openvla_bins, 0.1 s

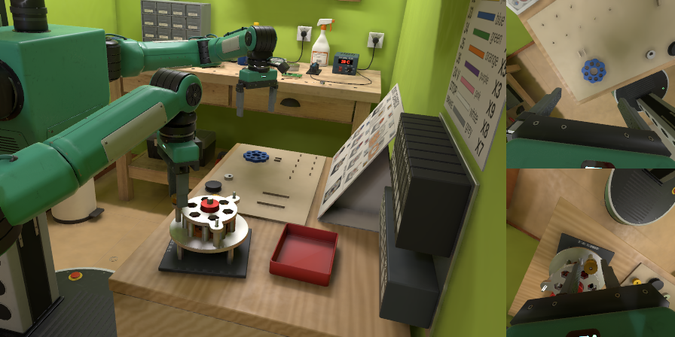R -147 53 813, -5 91 40, -47 -38 80, 39. L 9 -178 1257, -6 91 41, -79 20 -58, 110. Camera 503, 6 -91 -41

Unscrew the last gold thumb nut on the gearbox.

128 128 128 128 128 128 82 128 128 128 128 128 128 255
